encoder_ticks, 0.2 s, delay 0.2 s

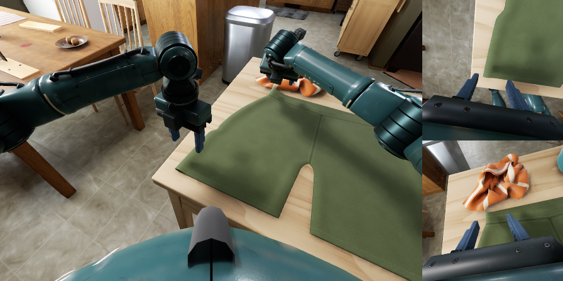R joints 74 21 -69 61 -148 77 66, 713 -231 898, 59 -32 -74, -47 -89 1, 60. L joints 77 24 -75 101 80 -101 43, 432 58 899, 0 0 -100, -52 -85 0, 60. Torso joints 335. Base. Head 0 48. Camera 108 0 1261, 67 0 -74, 0 -100 0
2887,2292,1260,2740,359,2920,2802,60,2929,2320,1191,3198,2960,895,2539,60,335,0,0,2048,2049,2594

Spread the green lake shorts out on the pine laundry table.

2881,2291,1257,2735,355,2911,2803,60,2923,2318,1187,3194,2954,899,2534,60,335,0,0,2048,2049,2593
